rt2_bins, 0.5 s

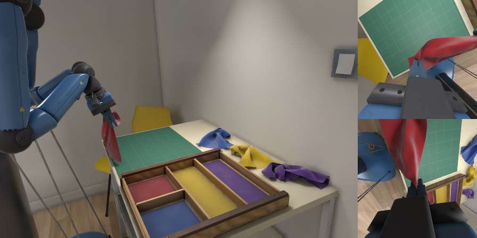R 312 -61 986, 34 5 -94, 94 -1 34, 6. L 315 104 987, 35 -13 -93, -62 -77 -13, 2. Base. Camera 195 -1021 1286, 37 88 -31, 91 -41 -7

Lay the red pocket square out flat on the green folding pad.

0 128 128 128 128 128 128 255 128 128 128 128 128 128 245 128 128 128
